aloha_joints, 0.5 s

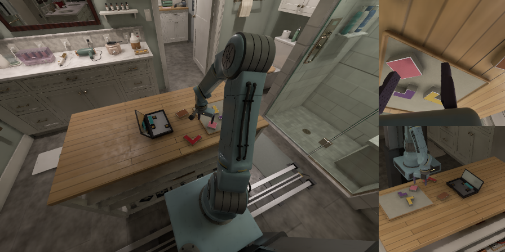R joints 29 29 19 118 -27 40 37, 485 -110 67, 2 -1 -100, 72 69 0, 71. Torso joints 510. Camera 11 156 633, 60 -24 -77, -38 -93 0
[0.509, 0.498, 0.332, 2.061, -0.472, 0.704, 0.649, 0.99, 0.510]

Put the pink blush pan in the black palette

[0.639, 0.513, 0.344, 2.089, -0.484, 0.685, 0.516, 0.99, 0.511]
